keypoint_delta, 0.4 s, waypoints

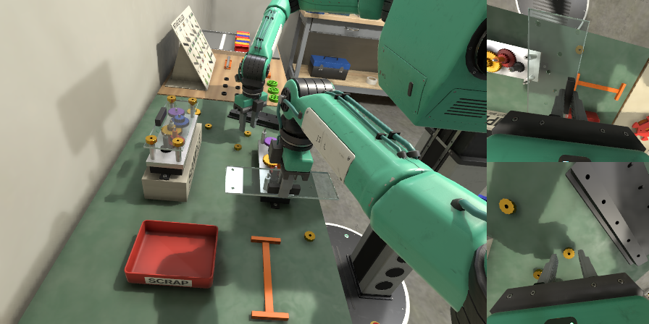R 69 511 858, 0 100 0, 76 0 65, 41. L 129 407 437, -1 100 0, 3 0 -100, 13. Base. Camera 552, 6 62 78, 99 -10 0

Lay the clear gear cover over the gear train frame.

R500500500 L494500552491500517511499486 B500500500
